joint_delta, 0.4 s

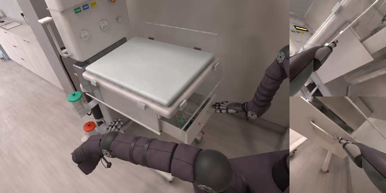R joints -1 67 -16 110 -41 -41 -3, 599 -160 638, 13 11 -99, 78 60 17, 31, tips 61 119 83, 27 160 110, 4 168 119, -18 161 111, -41 136 96. L joints 57 75 -14 44 86 88 -136, 535 554 688, 59 -40 -70, -59 38 -71, 30, tips 61 -119 83, 27 -157 113, 4 -171 116, -18 -161 111, -41 -134 100. Torso joints 520. Camera -196 342 1628, 76 1 -65, -10 -99 -13

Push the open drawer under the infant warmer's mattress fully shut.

R525640558321515403490502t500500500i500499501m501503496r500500500 L509654559318542519526501t500500500i501497497m500501500r500500500l499497496
